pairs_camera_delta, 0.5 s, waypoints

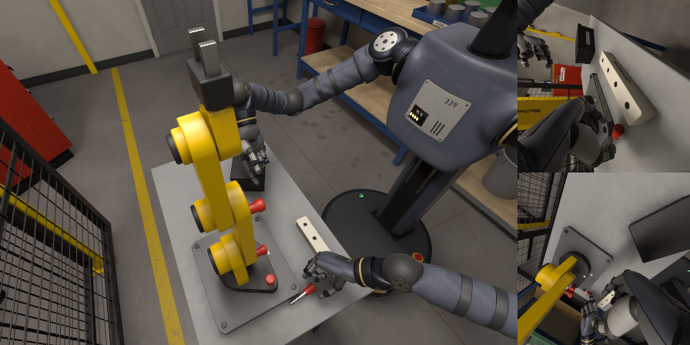R -5 7 657, 35 81 -47, -6 52 85, 25, tips 15 19 124, 15 75 125, 6 44 74, -10 40 66, -22 39 59. L 141 284 642, -49 78 40, 55 63 -55, 25, tips 15 -19 124, 15 -75 125, 7 -43 74, -10 -40 66, -21 -39 59. Camera 726, -4 -63 -77

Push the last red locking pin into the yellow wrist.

R: position x=+0 y=+0 z=+0 grip=+1 thumb thumb_x=+0 thumb_y=+0 thumb_z=+0 index index_x=+0 index_y=+0 index_z=+0 middle middle_x=+1 middle_y=+1 middle_z=-1 ring ring_x=+0 ring_y=+0 ring_z=+0 little little_x=+0 little_y=+0 little_z=+0 | L: position x=+0 y=+18 z=+22 rotation rx=+0.0 ry=+0.7 rz=+1.0 grip=+1 thumb thumb_x=+0 thumb_y=+0 thumb_z=+0 index index_x=+0 index_y=+0 index_z=+0 middle middle_x=+0 middle_y=+0 middle_z=+0 ring ring_x=+0 ring_y=+0 ring_z=+0 little little_x=+0 little_y=+0 little_z=-1
